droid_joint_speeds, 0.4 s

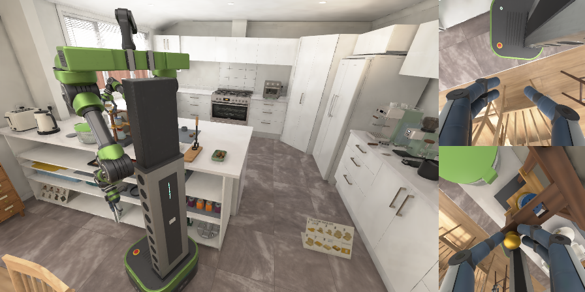R joints -1 60 52 39 -100 113, 771 -139 1224, 0 -1 -100, -18 -98 2, 25, tips 0 -22 144, 12 17 144, -12 23 146. L joints -4 -51 116 3 -105 4, 37 219 840, 0 0 -100, -100 0 0, 40, tips 0 29 145, 12 -28 146, -12 -28 146. Torso joints 767. Base. Camera -902 491 1675, 55 -71 -44, -78 -62 4

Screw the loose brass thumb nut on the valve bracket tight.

[-0.01, 0.34, -0.67, -0.03, -0.21, -0.76, 0.82, 0.000, -0.010, 0.005, 0.000, -0.004, 0.007, 0.000, -0.020, 0.001, -0.01, 0.00, 0.00, 0.01, 0.00, 0.01, 0.68, 0.000, 0.000, 0.000, 0.000, 0.000, 0.000, 0.000, 0.000, 0.000, 0.000, 0.000, 0.000, 0.000]
